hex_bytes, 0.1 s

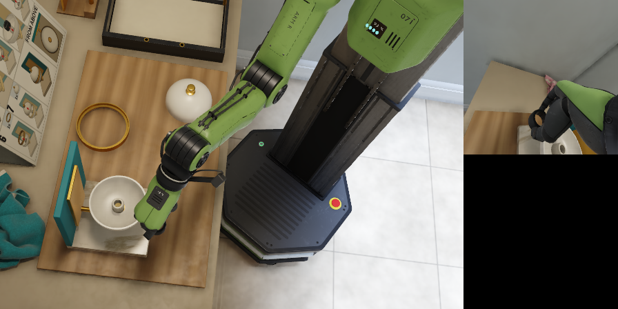R 14 1154 345, 0 100 0, -56 0 -83, 21, tips 14 21 124, 15 71 125, 6 45 63, -10 43 56. Base. Camera 1357, 14 90 41, 99 -15 0

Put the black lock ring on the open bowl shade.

800800800800800800EFB800800800800800800800800800800800800800800778
